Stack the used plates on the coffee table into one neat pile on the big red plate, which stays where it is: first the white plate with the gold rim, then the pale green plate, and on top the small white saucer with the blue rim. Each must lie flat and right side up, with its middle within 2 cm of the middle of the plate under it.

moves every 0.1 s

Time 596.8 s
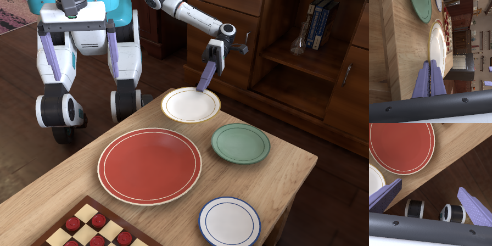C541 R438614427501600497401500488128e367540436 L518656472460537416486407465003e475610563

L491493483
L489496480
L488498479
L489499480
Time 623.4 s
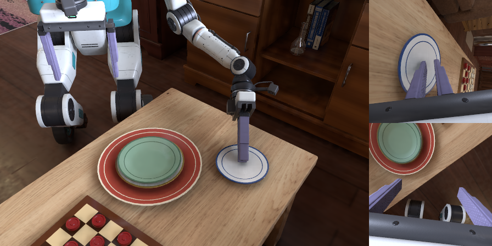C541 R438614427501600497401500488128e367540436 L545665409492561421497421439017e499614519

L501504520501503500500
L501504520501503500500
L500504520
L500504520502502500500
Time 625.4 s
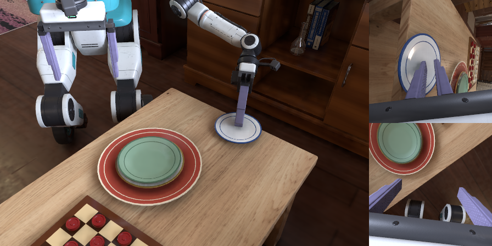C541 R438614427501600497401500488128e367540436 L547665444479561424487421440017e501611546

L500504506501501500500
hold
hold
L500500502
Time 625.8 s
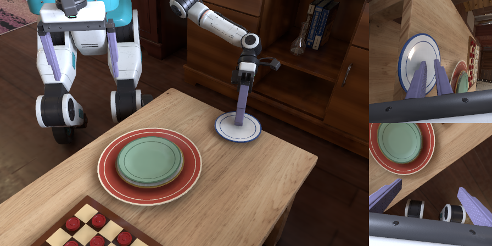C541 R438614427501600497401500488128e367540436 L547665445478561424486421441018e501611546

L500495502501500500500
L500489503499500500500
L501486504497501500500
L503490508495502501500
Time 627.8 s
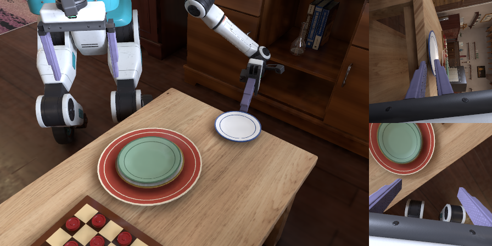C541 R438614427501600497401500488128e367540436 L554669466465525410492403477018e514607536

hold
hold
hold
L499501498
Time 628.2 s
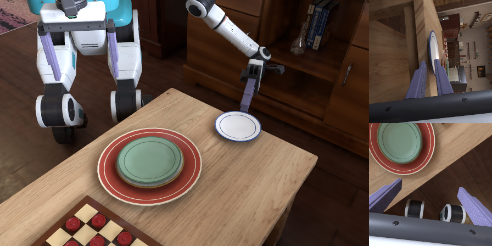C541 R438614427501600497401500488128e367540436 L555669466464525410492403477018e515606536

L498500496
L498500494
L497500492
L497499491
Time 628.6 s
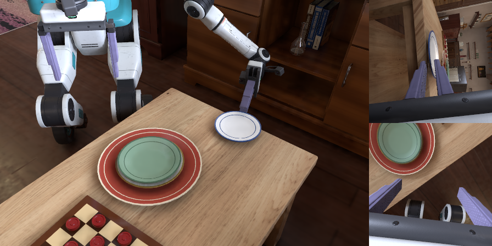C541 R438614427501600497401500488128e367540436 L553669463464525410492403476018e513607535

L497499491
L497500492
L497500492
L498500494
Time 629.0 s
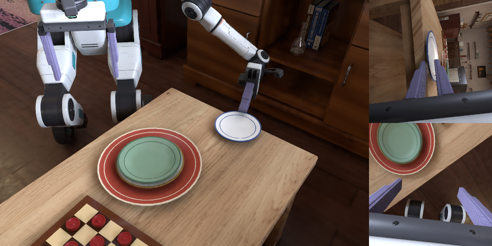C541 R438614427501600497401500488128e367540436 L552669460464525410492403476018e511608535

L498499495
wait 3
L500500500500500500482
hold
hold
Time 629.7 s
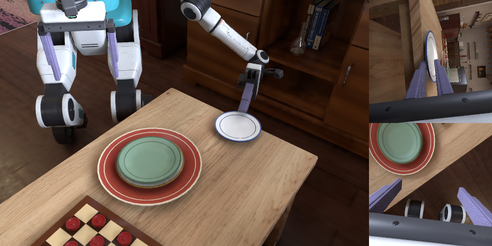C541 R438614427501600497401500488128e367540436 L552669459464525410492403476018e511609535

hold
hold
hold
hold
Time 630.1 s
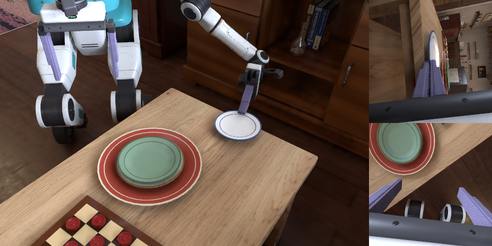C541 R438614427501600497401500488128e367540436 L552669459464525410492403476002e511609535

hold
hold
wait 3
L500495499
L499491499
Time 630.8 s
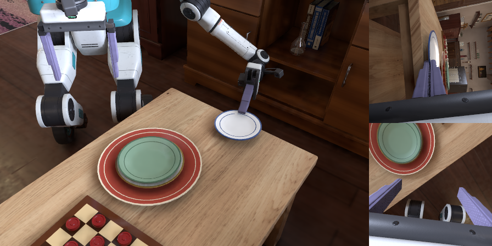C541 R438614427501600497401500488128e367540436 L552668459464526410492403476002e510609535

L498487499
L497483498499500501500
L496479497
L495477497
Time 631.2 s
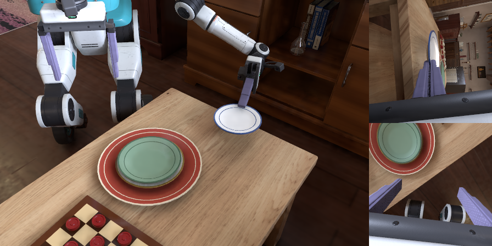C541 R438614427501600497401500488128e367540436 L550660458464526410492403476002e505610541

L493478496
L491481494499500500500
L486487491
L482493488500501500500
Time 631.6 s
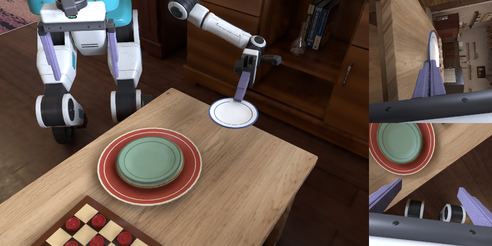C541 R438614427501600497401500488128e367540436 L545653454464526410492403475002e499612545

L480497487501501500500
L478498486501501500500
L477498486500501499500
L479498487500501499500
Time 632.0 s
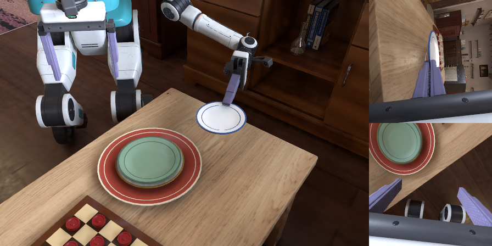C541 R438614427501600497401500488128e367540436 L536653448464528411490404474002e493614546

L479498487501501500500
L479497486501501500500
L478497485501501500500
L478497486500501500500
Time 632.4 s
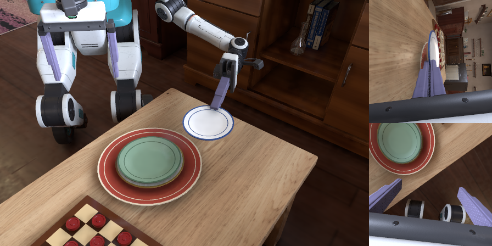C541 R438614427501600497401500488128e367540436 L526652442462531413490405471002e487615546

L477497486500501500500
L477498486501501499500
L478498487
L479498488501501500500
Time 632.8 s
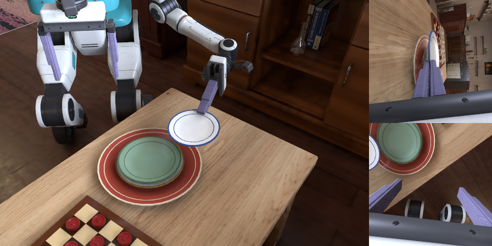C541 R438614427501600497401500488128e367540436 L517651436462533413488405470002e482616546

L479498487501501500500
L478498486
L478498485500501500500
L478497485501501500500
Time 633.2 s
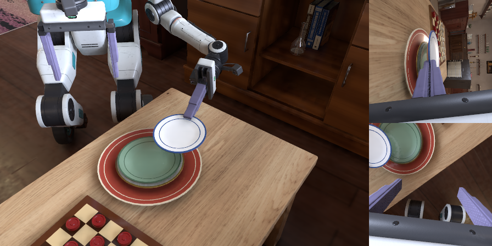C541 R438614427501600497401500488128e367540436 L507650430461535415487406468002e478617544

L478498486501501500500
L479498487501501499500
L479498487501501499500
L479499487501501500500
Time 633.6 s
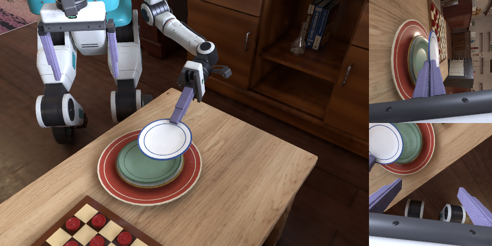C541 R438614427501600497401500488128e367540436 L498650424460537416486407466002e475617543

L480502487501501500500
L482505488501501499500
L486508491502500499500
L489510494502500500500
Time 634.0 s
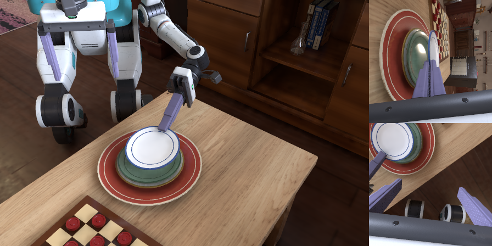C541 R438614427501600497401500488128e367540436 L491652419460540418484409463002e472618540

L492509496501500500500
L494506497501500499500
L497503498
hold
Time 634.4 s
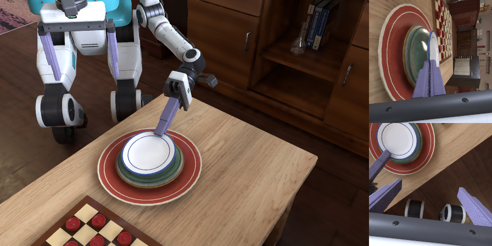C541 R438614427501600497401500488128e367540436 L488655418461542418483409461002e470618539

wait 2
L500500500
L499501500
L499503499
L499504499
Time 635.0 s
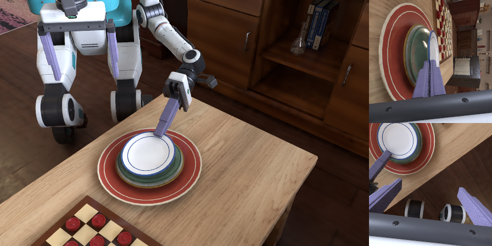C541 R438614427501600497401500488128e367540436 L488656418461542418484409461002e470618538

L499504499
L499504500
L500504500
hold
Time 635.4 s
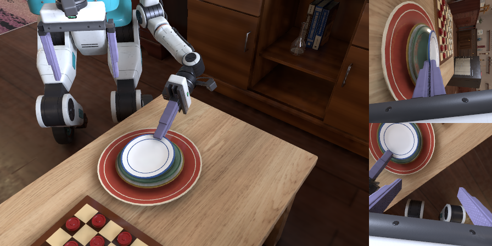C541 R438614427501600497401500488128e367540436 L488658418461542418484409461002e470618538

hold
L500500500
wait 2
L500500500500500500520
hold
